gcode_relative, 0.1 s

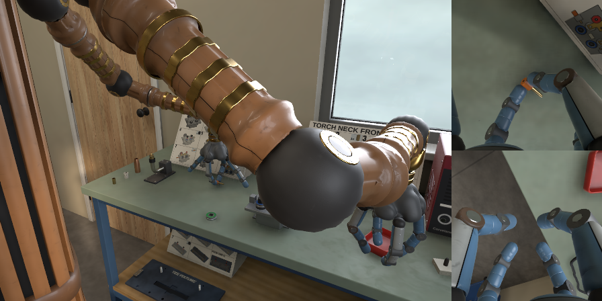R 566 -541 128, 0 1 -100, 66 -75 0, 50, tips 0 -35 179, 35 0 179, 0 35 179, -35 0 179. L 600 172 26, 0 0 -100, 94 33 0, 10, tips 0 15 179, 143 0 160, 0 -14 178, -142 0 161. Base. Camera -91 -793 606, 57 74 -35, 79 -61 -1

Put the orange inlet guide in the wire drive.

T1 G91 G1 X0.0 Y0.0 Z0.0 A0.0 B0.0 C0.0 S49.8
T2 G91 G1 X-7.3 Y-13.3 Z12.3 A-0.8 B-0.4 C-1.0 S0.0
T2 M100 (ring) 2.1 0.0 1.3
